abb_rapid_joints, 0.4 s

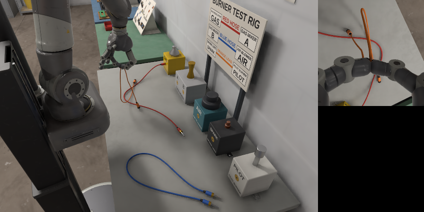R joints -19 5 22 132 -9 51 -108, 326 257 264, -6 6 -100, -67 74 9, 0, tips 0 -11 158, 30 95 176, 0 8 159, -30 95 176. Torso joints 880. Base. Camera 60 -673 804, 34 69 -64, 89 -46 -2
MoveAbsJ [-19.4,5.1,21.5,131.8,-9.0,51.2,-108.2], vmax, fine, tool0;
g_MoveTo 0.0;
Set_thumb [0.0,-11.1,158.4];
Set_index [30.3,95.0,176.5];
Set_middle [0.0,7.6,159.0];
Set_ring [-30.3,94.8,176.4];
Set_torso [879.8];
Set_base [0.0,0.0,0.0];

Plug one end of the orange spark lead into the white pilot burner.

g_MoveTo 0.5;
Set_thumb [0.0,7.3,145.1];
Set_index [30.3,95.2,176.4];
Set_middle [0.0,-19.2,139.6];
Set_base [0.1,0.0,0.0];
